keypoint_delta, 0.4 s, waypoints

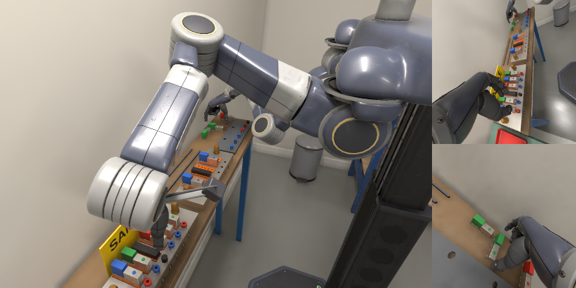R 10 536 1084, 0 100 0, -97 0 24, 57, tips 15 -2 125, 15 96 125, 6 44 74, -10 40 66, -21 39 60. L -101 401 325, 0 100 0, 24 0 -97, 27, tips 15 -26 124, 24 -67 125, 6 -67 125, -10 -40 66, -21 -39 59. Base. Camera 581, 1 52 85, 100 -2 0

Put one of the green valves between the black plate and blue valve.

R501526500504500499495500500t500499500i500500500m500500500r500500500l500500500 L500500500501500495499500504t500500500r500500499l500500500 B500500500
